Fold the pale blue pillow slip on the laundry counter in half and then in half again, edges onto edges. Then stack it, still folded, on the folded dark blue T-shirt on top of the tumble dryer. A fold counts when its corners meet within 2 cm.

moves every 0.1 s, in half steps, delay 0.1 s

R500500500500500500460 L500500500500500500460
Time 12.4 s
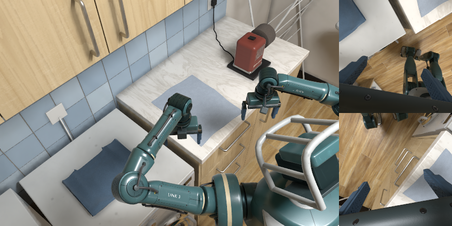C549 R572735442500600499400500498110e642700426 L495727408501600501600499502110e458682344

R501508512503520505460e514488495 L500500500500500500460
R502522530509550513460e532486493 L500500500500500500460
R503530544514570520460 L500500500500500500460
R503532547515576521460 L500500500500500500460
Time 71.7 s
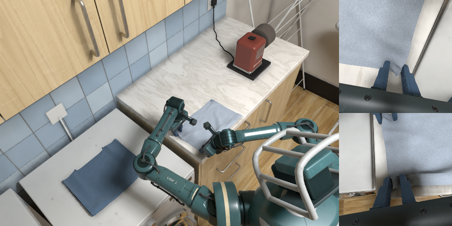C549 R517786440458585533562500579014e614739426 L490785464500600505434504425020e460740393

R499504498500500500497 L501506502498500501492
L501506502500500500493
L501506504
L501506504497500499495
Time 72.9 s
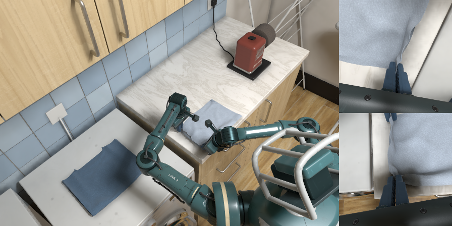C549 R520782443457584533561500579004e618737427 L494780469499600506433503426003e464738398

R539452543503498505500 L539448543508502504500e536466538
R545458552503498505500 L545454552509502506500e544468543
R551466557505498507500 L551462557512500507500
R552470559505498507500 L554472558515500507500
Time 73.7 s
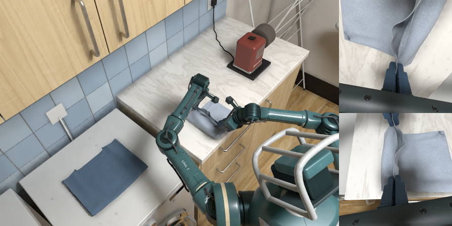C549 R541771466448577537558500581003e641737429 L515769492489597523432510427003e484731415

R550528555505498504500 L551530557516500506500
R548532552505498504500 L548532552516500506500
R541530545502498503500 L541530545513500505500
R532524536501498502500 L531524535511500505500
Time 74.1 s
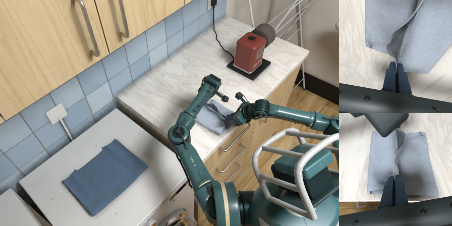C549 R550777476446575538557500582003e648742429 L524774502485593533432514428003e492733420

R519514521 L516514520
hold
L500500500
hold
R500500500 L503500501
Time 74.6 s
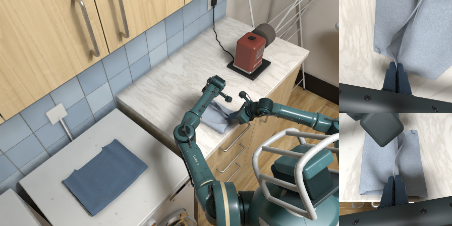C549 R553779480445575538557500582003e651744428 L528777506484592536432516429003e497735422

R509504503 L508506504502502503500
R520510508 L515512507505502507500
R528514512 L520516511504500509500
R529514514 L521516512504500509500
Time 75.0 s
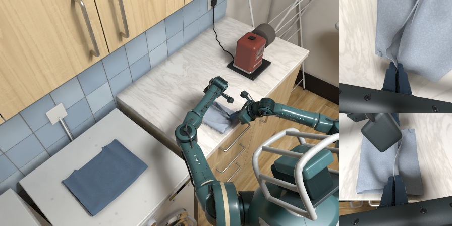C549 R556780481445574538557500582003e653745428 L530778507481591537431515429003e499736423

R528512512 L518516512504502509500
R527510511 L517514510504502509500
R516506506
R507504503500500500514 L504502502501500502515
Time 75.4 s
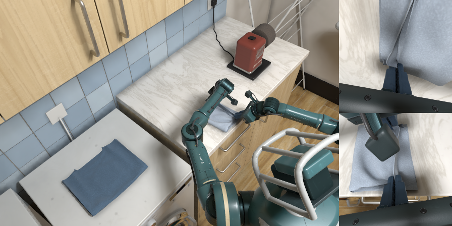C549 R562783484445574538557500582003e657746427 L534782509476589540429512430003e505737424

R500502500500500500511 L497500502501500502511
L498500501
L502500499500500500500
R500498500500500500512 L501500502500500500510
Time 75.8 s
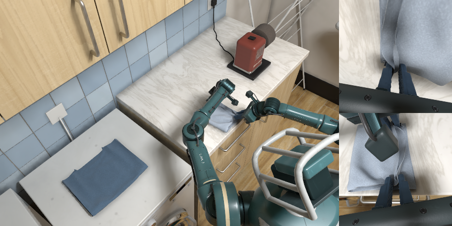C549 R562783484445574538557500582014e657747426 L534782509475588540429512430014e505737424

R506500505 L505502511501500502500
R513500513 L511502519502498503500
R516500516 L515502521503498505500
R514500517 L513502523506500505500
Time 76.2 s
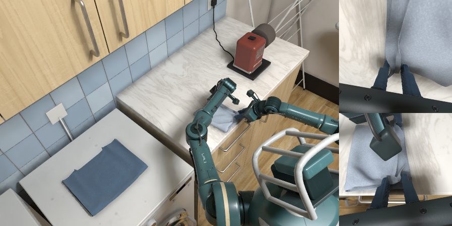C549 R564783486445574538557500582026e658747426 L536782512473587541430511430024e511737426

R515498514 L513500523506500505500
R516492513 L513494523503500505500
R518470505 L512476521
R519450492499502498500 L509456513502500499518
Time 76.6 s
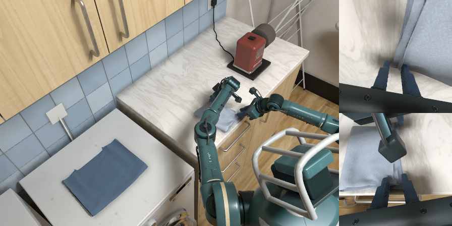C549 R568780488445574538557500582026e660746426 L538780517470585543429511430024e520737427

R518442473498510497500 L513446484500502493500e475468495
R520444462495518493500 L516448453498502487500e431466491
R518450459494522492500e515452494 L514454439499502484500e415474486
R515460465494520495500e509458496 L513464445498502487500e434482485
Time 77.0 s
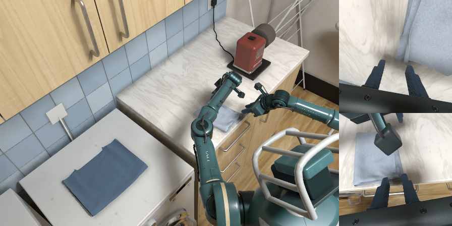C549 R571768481452577542565500576026e664737425 L541769510478587544430516431042e510731425

R510476479495512496500 L508478466499502491500
hold
hold
hold
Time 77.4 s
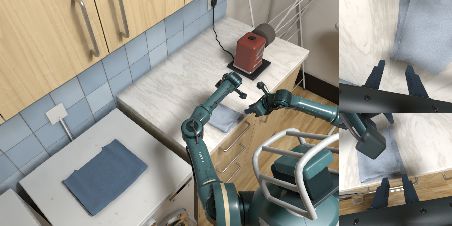C549 R573765479456579542569500572026e664734425 L542767505481588543430519432042e505729424

hold
hold
R526494489498504497500 L483512507498500497465
R553486475494510495500 L466522514495502493500
R572480467490514492500 L453528520493502490500
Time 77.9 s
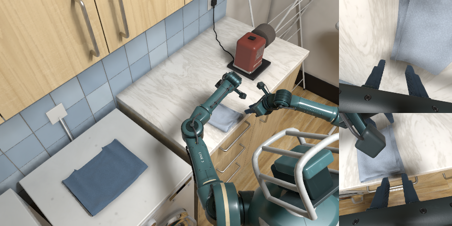C549 R575765478457580542570500571026e665734424 L541767506482589543430519432042e504730424

R579480463489516491500 L450530522492502488500
R582478461489516491500 L447534522492500488500
R579480463489514491500 L450530520493502490500
R565484470492512491500 L460524515495502493500
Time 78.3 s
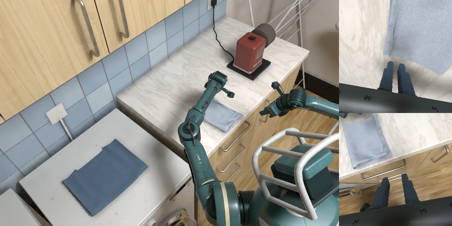C549 R591761470466585541577501563026e676730419 L531774510490592538430520431006e502734423

R547490477493510493500 L470518513497500495500
R525494487 L486512507498500497500
R509498496
hold
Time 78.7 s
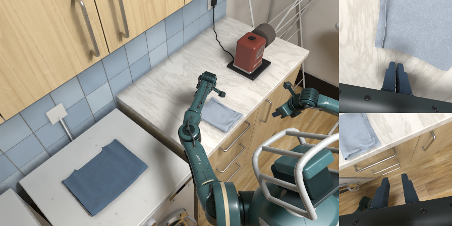C549 R601758465473588539582500558026e682728414 L524778513494594535431521431004e502736424

L500498500
hold
hold
L509502489503500501500
L519506478504500502500
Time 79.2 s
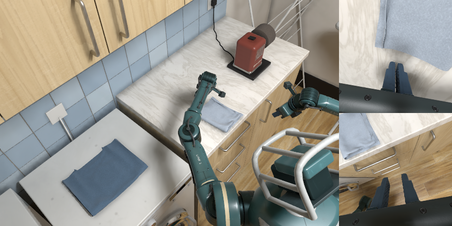C549 R601758465473588538582500558026e682728414 L524778513494593535431521431004e502736424

L520508472505500504500
L521506471505500504500
L521506474502500503500
L517506479502498503500
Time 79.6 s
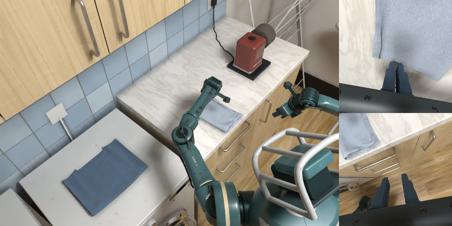C549 R601758465473588538582500558026e682728414 L529779507492592539430522432004e495737421

L511504488
L502502496500500500500
hold
hold
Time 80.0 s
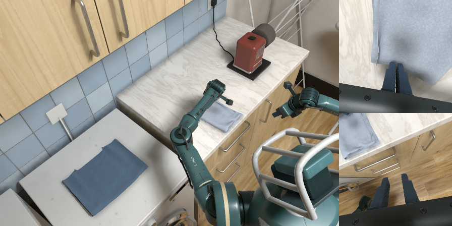C549 R601758465473588538582500558026e682728415 L531780505490591540430522432004e494738421

L502506506
L503512515503500501500
L504514519
L505512518
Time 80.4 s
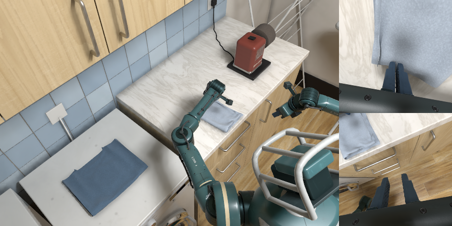C549 R601758465473588538582500558026e682728414 L531781507490591540430523432004e495738421

L508508519
L510502518
L511502516
L510502518
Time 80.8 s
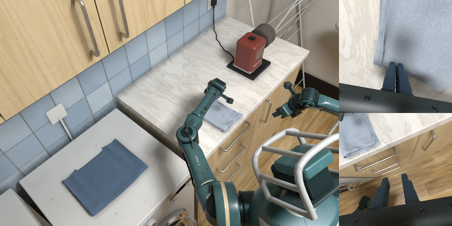C549 R601758465473588538582500558026e682728415 L533783511490591540430523432004e501739423

L510502518
L511502519
L511502519
L509502520
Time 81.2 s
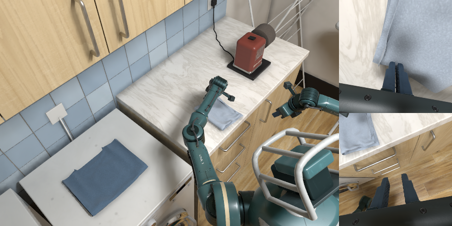C549 R601758465473588539582500558026e682728415 L535783515490591540430523432004e508739425

L509502520
L510502518
L506504513
L503508508
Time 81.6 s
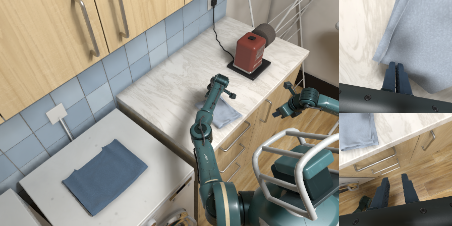C549 R601758465473588539582500558026e682728415 L537782518490591540430523432004e514739426

hold
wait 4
L501508502
L501498502
L501482502
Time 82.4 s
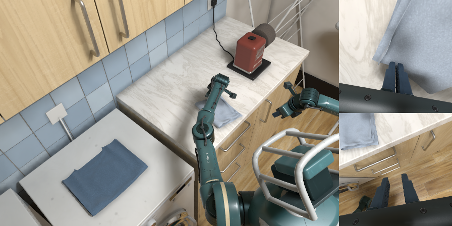C549 R601758465473588539582500558026e682728414 L537782519490591541430523432004e516739426

L494470492
L486470473e439482489
L479480459
L477492453500500500500
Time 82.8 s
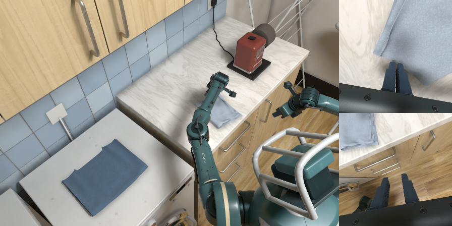C549 R601758465473588539582500558026e682727414 L535777514490591541430523432004e506735425

L479498451
L481498458
L485498471
L494500487
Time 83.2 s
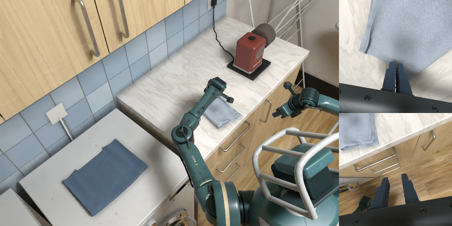C549 R601758465473588538582500558026e682728414 L531776505490591541430523432004e494736421

hold
hold
L500500500
L501500502501502502495
L506504515505510511500
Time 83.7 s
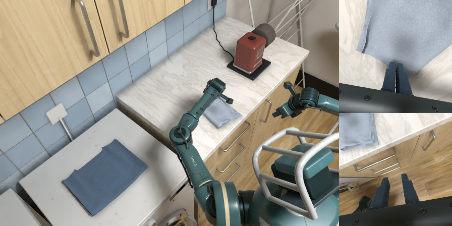C549 R601758465473588538582500558026e682728414 L531777505490591541430523432004e493736421

L511508531507518522500
L514508539509522528500
L514508541511524526500
L514508541511524526500
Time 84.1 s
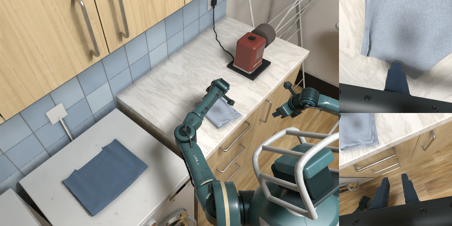C549 R601758465473588538582500558026e682727415 L533778511482586548419515443000e501736423

L514510539511522526500
L518508536509520523500
L517508532508518519500
L519506524505510511500
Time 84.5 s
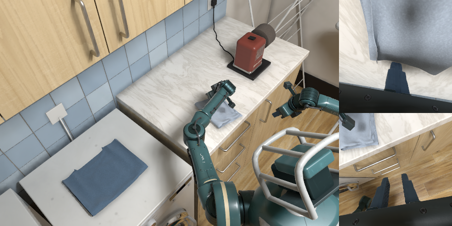C549 R601758465473588538582500558026e682727414 L536780520475579557410503457000e509737425

L517504515
L521500512
L520500511
L520502511
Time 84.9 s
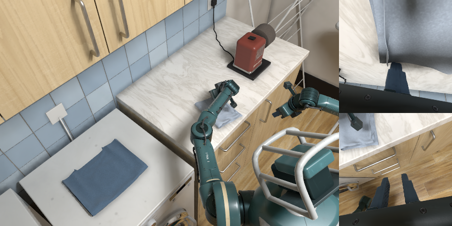C549 R601758465473588538582500558026e682727414 L540780523475577559408500460000e514738426

L515504511
L510506508
L504508502
L500510500
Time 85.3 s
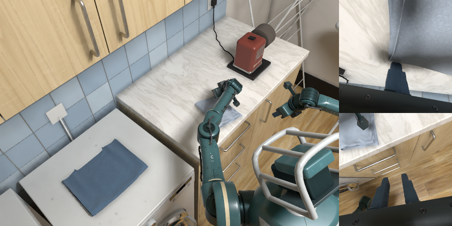C549 R601758465473588538582500558026e682728414 L543781525475577559408500460000e521739427

L500510500
hold
hold
hold
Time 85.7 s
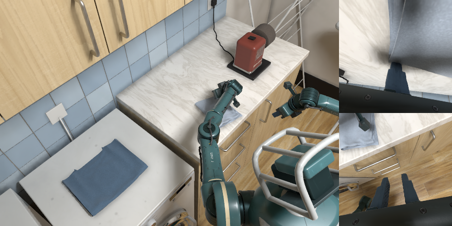C549 R601758465473588539582500558026e682727414 L543782525475576559408501460000e521740427

L500506500
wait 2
L499492498
L499478496498498497500
L497472488497490488500
L494478477495484479500
L494488473495480475500
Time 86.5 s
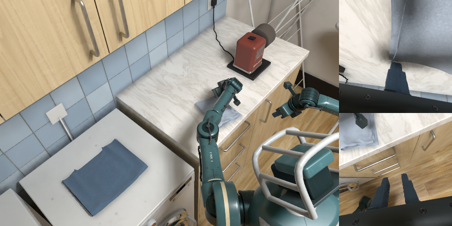C549 R601758465473588538582500558026e682728414 L543779524476578557410503457000e519738427

L494492473494480473500e461490493
L494494473494480473500e461492493
L494494473494480473500e465494495
Re502498499 L494496473494480473500
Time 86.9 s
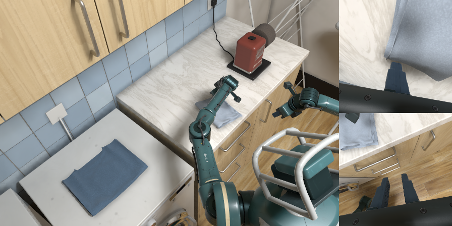C549 R601758465473588538582500558026e682728414 L541777518484584551419518444000e511736426

L493496476494482477500
L494496485497488485500
hold
hold
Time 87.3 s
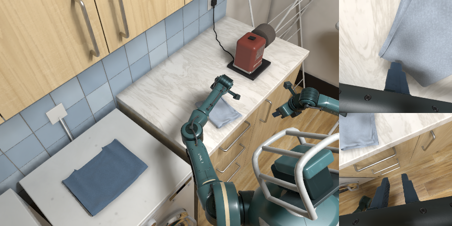C549 R601758465473588539582500558026e682727414 L540775513492588547430528434000e504735424

hold
L510490483492482498500
L521478464484462494500
L527472455480450492500
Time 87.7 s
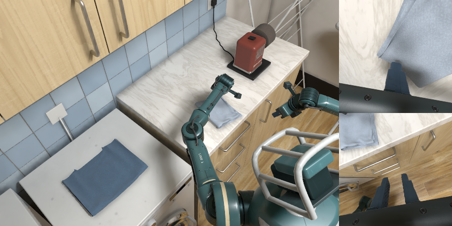C549 R601758465473588538582500558026e682728414 L542774510490590542437527427000e505735424

L524474454478448493500
L522480454480448492500
L519484453483448492540
L512490453484446491540
